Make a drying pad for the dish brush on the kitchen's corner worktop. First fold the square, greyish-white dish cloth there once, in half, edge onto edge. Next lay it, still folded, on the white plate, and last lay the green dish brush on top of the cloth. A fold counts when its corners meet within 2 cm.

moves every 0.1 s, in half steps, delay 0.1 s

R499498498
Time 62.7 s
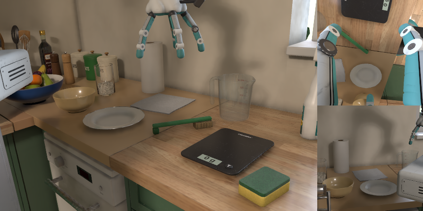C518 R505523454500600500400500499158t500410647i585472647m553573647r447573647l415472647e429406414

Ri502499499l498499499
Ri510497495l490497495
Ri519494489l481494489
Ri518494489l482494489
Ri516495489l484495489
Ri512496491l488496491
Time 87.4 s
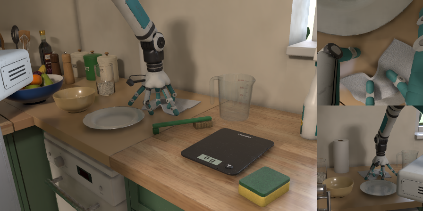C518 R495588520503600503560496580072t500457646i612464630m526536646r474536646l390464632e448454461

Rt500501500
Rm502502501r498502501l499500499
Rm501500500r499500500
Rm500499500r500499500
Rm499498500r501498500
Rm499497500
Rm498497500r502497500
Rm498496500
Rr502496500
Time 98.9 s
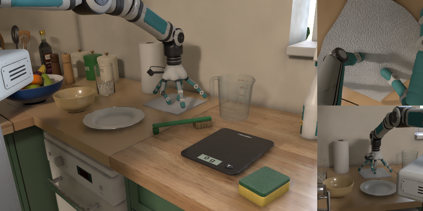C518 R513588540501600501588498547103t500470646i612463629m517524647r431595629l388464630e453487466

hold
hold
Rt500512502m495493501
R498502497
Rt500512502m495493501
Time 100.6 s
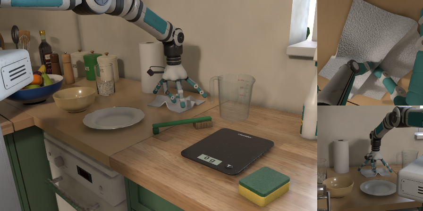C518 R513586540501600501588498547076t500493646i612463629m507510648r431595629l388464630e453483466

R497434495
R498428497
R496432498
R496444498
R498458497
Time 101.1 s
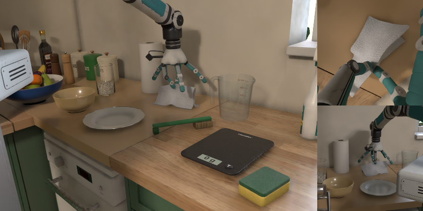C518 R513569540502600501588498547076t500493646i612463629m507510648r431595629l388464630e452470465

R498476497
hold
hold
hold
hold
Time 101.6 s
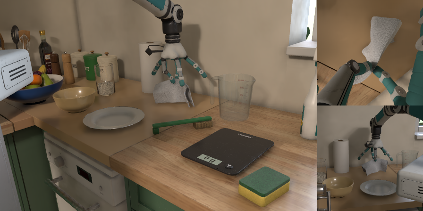C518 R513566540501600501588498547076t500493646i612463629m507510648r431595629l388464630e452469464

hold
hold
hold
hold
hold
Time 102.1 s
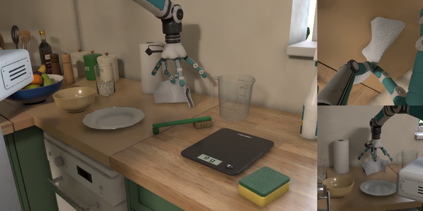C518 R513566540501600501588498547076t500493646i612463629m507510648r431595629l388464630e452469464

hold
hold
hold
hold
hold
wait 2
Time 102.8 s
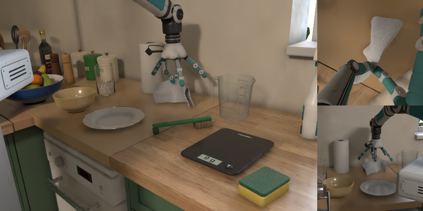C518 R513566540501600501588498547076t500493646i612463629m507510648r431595629l388464630e452469464

hold
R487500485
R473504473
R459510460
R454520452
R452530450
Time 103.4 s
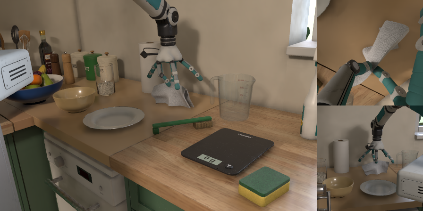C518 R506570533502600501588498547076t500493646i612463629m507510648r431595629l388464630e449457462

R454536452
R454536452
R452534450
R451530449
R452526450
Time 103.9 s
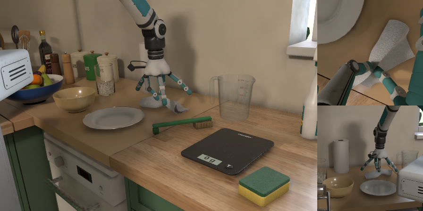C518 R493579520502600501588498547076t500493646i612463629m507510648r431595629l388464630e446448459

R459518460
R472512471
R485504486
hold
R498498497
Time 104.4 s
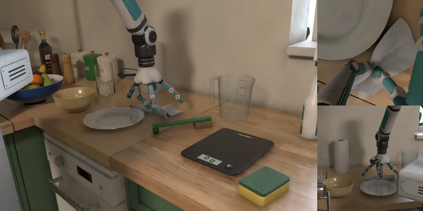C518 R487583514502600501588498547076t500493646i612463629m507510648r431595629l388464630e445444458

hold
hold
R503484500
R507468507
R512456514
R516450516
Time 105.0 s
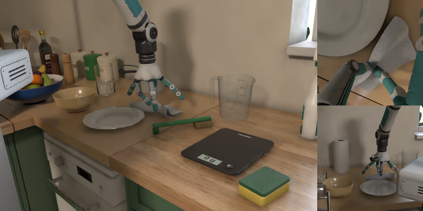C518 R489577515501600501588498547076t500493646i612463629m507510648r431595629l388464630e444442457

R522452521
R525456524
R522464524
R517474517
R509486509
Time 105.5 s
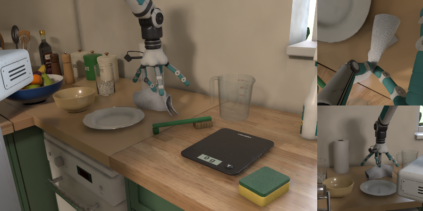C518 R495567521501600501588498547076t500493646i612463629m507510648r431595629l388464630e444442457

hold
hold
R498498497
hold
hold
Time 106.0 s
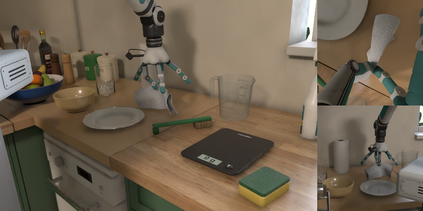C518 R495567522501600501588498547076t500493646i612463629m507510648r431595629l388464630e444442457

hold
hold
hold
R494508495
R490520490
R488532486
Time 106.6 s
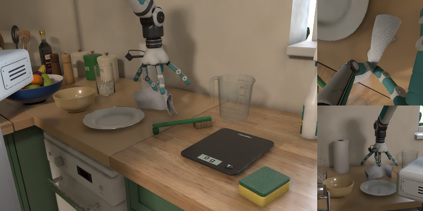C518 R494569521501600501588498547076t500493646i612463629m507510648r431595629l388464630e445443457

R487538485
R484542484
R484542484
R486542483
R487540485
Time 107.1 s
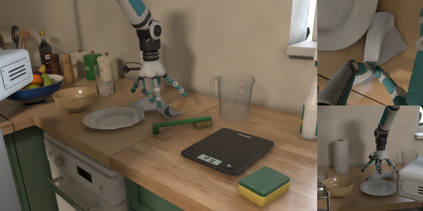C518 R491579518501600501588498547076t500493646i612463629m507510648r431595629l388464630e445445458

R490532490
R493526493
R495512493
R498502497
hold
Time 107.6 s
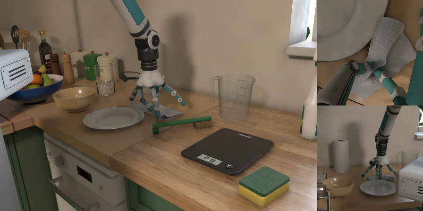C518 R490586516501600501588498547075t500493646i612463629m507510648r431595629l388464630e446449460

hold
Rt500492501m505506501
Rt500487501
Rm505507500
Rm505507500
Rm505507500
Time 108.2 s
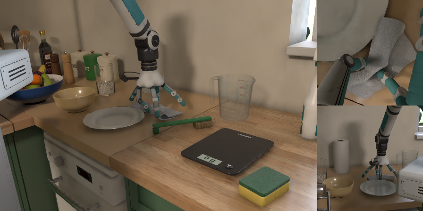C518 R489586516501600501588498547087t500481647i612463629m510514646r431595629l388464630e446449460

Rm506507500
Rm506507501
hold
Rm503504501
hold
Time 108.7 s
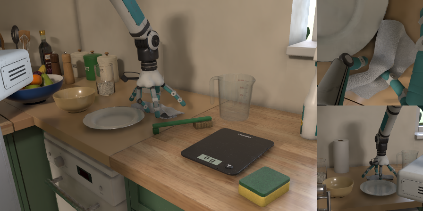C518 R489586516501600501588498547094t500480647i612463629m516522646r431595629l388464630e446449460

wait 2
R499484498
R499468498
R500450500
R500438500
R503430500
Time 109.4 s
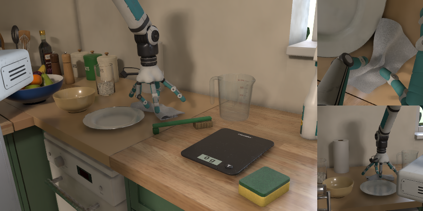C518 R490579516502600501588498547095t500480647i612463629m517523647r431595629l388464630e444443457

R503432500
R500446500
R500464500
R500482500
hold
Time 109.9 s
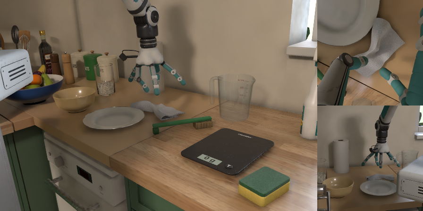C518 R490565517502600501588498547095t500480647i612463629m517523647r431595629l388464630e442437454

hold
hold
Rt500504500i499501500r501499501l501500500
Ri488504509r507490509l512504509
Ri483506512r511485512l517506512
Ri482506511r511485512l517506511
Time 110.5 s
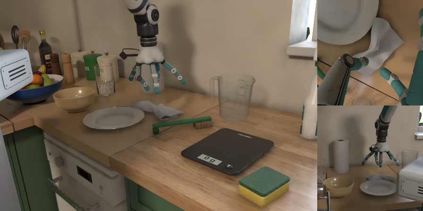C518 R490565517501600501588498547089t500483647i606466634m517523647r434590634l394465634e442437454

Ri482506510r511485510l518506510
Ri481506508r512484508l519506508
Ri481506507r512484507l519506507
Ri480506506r512483506l520506506
Ri480506504r512483504l520506504
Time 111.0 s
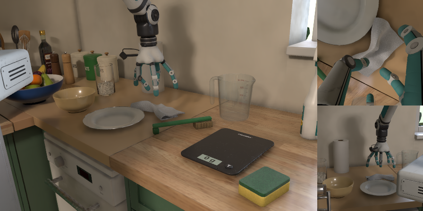C518 R490565517501600501588498547069t500484647i578475648m517523647r452566648l422475648e442437454

Ri480506503r512483503l520506503
Ri480507501r512483502l520507501
Ri482506500r512483500l518506500
Rt500489500i509497497m506509500r499502498l491497497
Rt500487499i520494498m508512502r496507497l480494498
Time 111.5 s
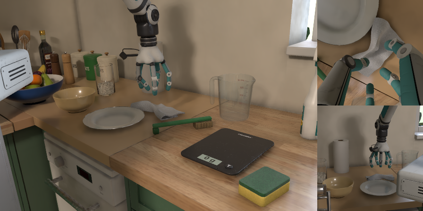C518 R490565517501600501588498547049t500484647i549484651m517523647r469542652l450484651e442437454

Rt500476505i520494498m510514503r495507497l480494498
Rt500468505i520494496m511514502r494508497l480494496
Rt500468503i519494495m510513500r494508497l481494494
Rt500467499i519494494m509512499l481494494
Rt500467495i519494492m508512498l481494492
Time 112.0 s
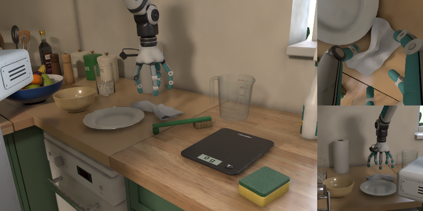C518 R490565517501600501588498547102t500443652i581474647m531543649r461554648l419474646e442437454

Rt500468492i518494491m508512498l482494491
Rt500469488i518494489l482494489
Rt500471485i515495490l485495490
Rt500479488i512496491l489496492
Rt500486491
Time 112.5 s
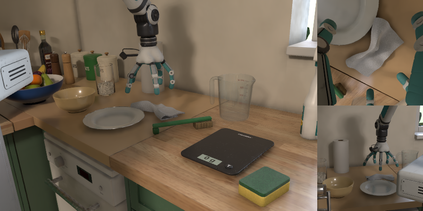C518 R490565517501600501588498547148t500394637i606466633m540556647r459557647l393466633e442437454

Rt500491493l496499497
R498500497t500492494
R499510496498492501500t500496496
R500522493498484504500t500500499
R500536493496476505500
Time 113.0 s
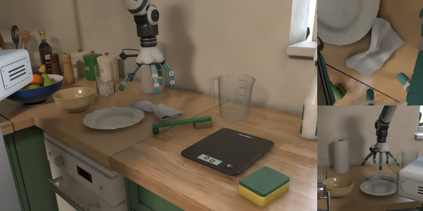C518 R490567516501600500586499551157t500380627i611464630m541556647r459557647l389464629e443438455

R500546490496470505500
R500554490496470505500
R500556490496474505500
R500550493497482502500
R499542496498490501500
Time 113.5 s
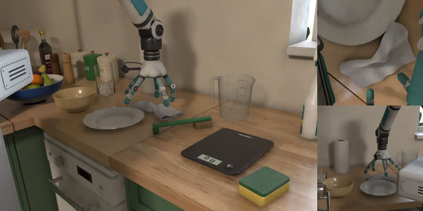C518 R491581514496600496571506570156t500382627i611464630m541556647r459557647l389464629e447449459

R499532498
R499524498
R499512498
hold
hold
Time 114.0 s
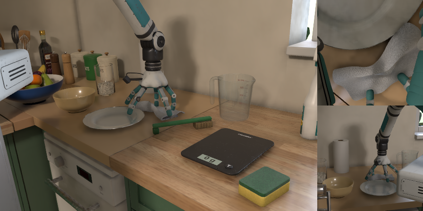C518 R491587514496600496569506572156t500382627i611464630m541556647r459557646l389464629e448452460

hold
R506500505
R516500516
R525502524
R530500528
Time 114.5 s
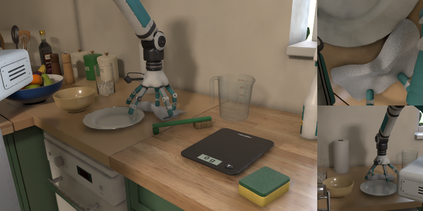C518 R493587517496600496569506572156t500382627i611464630m541556647r459556647l389464629e449456461

R530500528
R528502529m500501500
R528500529
R531500530
R531502530
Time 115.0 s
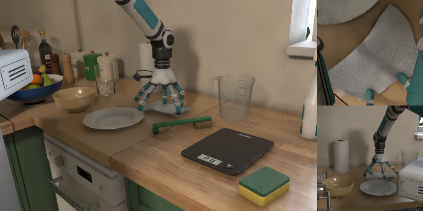C518 R501587525496600496569506572155t500382627i611464630m541555647r459556647l389464629e452466464

R528502529
R525500524
R518500519
R510502510
hold
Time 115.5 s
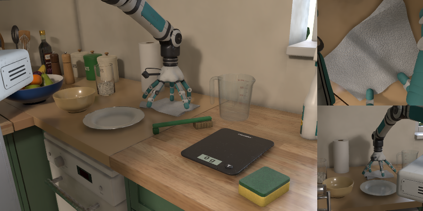C518 R508587532496600496569506572155t500382627i611464630m541555647r459556647l389464629e453477465

hold
hold
R505502504502498499500
R515504511505494497500
R520506515505492494500
